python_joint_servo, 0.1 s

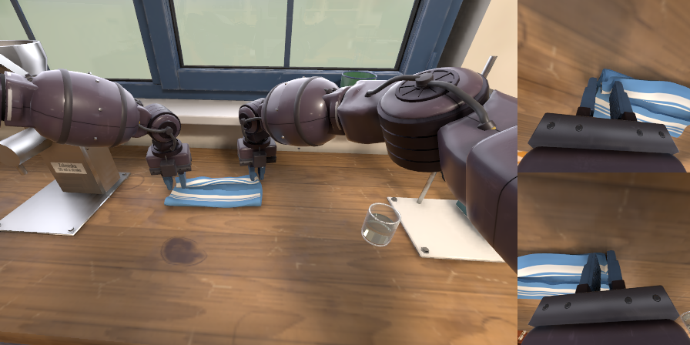R joints 115 19 -103 47 -69 67 -147, 802 54 908, 9 3 -100, 26 -97 0, 15. L joints 111 63 -105 87 -81 61 -120, 747 263 908, 10 2 -99, 27 -96 0, 24. Torso joints 161. Head 4 34. Camera 260 7 1282, 82 6 -56, 7 -100 0
right.servo_j([2.005, 0.339, -1.804, 0.824, -1.206, 1.175, -2.563])
right.gripper.move(0.015)
left.servo_j([1.934, 1.105, -1.836, 1.511, -1.416, 1.073, -2.101])
left.gripper.move(0.024)
torso.move(0.161)
head.move(0.074, 0.600)

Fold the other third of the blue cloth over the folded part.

right.servo_j([2.005, 0.337, -1.806, 0.825, -1.210, 1.170, -2.560])
right.gripper.move(0.026)
left.servo_j([1.934, 1.103, -1.837, 1.511, -1.420, 1.071, -2.097])
left.gripper.move(0.026)
